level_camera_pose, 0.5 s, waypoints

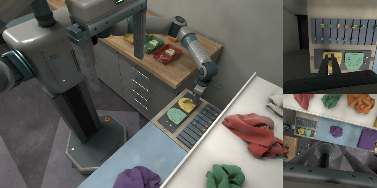R -52 264 293, 0 100 0, -65 0 -76, 128. L 330 837 625, 0 100 0, -58 0 -82, 13. Base. Camera 914, 0 77 63, 100 0 0
R487566323500600500435500424128 L582709406500600500442500418013 B500500500

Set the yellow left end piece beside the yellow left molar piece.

L583716411500600500430500429008
